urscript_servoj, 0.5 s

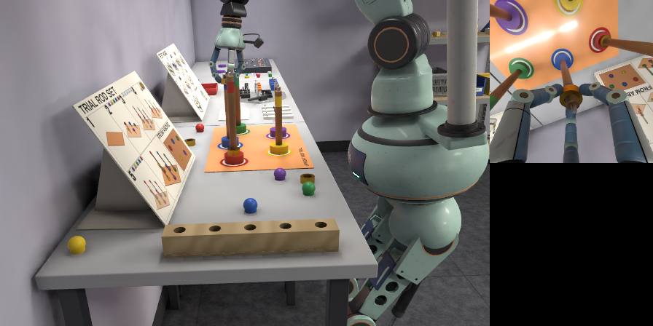R joints 36 19 106 19 49 -89, 405 -241 211, 13 12 -98, 75 64 18, 30, tips 0 -23 146, 20 11 146, -21 11 146. Torso joints 285. Base. Camera 347 1066 433, 1 -94 -35, -100 0 -4
servoj([0.6262, 0.3265, 1.8426, 0.3359, 0.8599, -1.5478])
rq_move(201)
set_thumb([0.000, -0.023, 0.146])
set_index([0.020, 0.011, 0.146])
set_middle([-0.021, 0.011, 0.146])
set_torso([0.285])
set_base([0.000, 0.000, 0.0000])

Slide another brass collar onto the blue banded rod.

servoj([0.7998, 0.4123, 1.9506, 0.8810, 0.8664, -2.1465])
rq_move(225)
set_thumb([0.000, -0.021, 0.145])
set_index([0.017, 0.010, 0.145])
set_middle([-0.016, 0.008, 0.144])
set_base([0.000, 0.000, 0.0001])
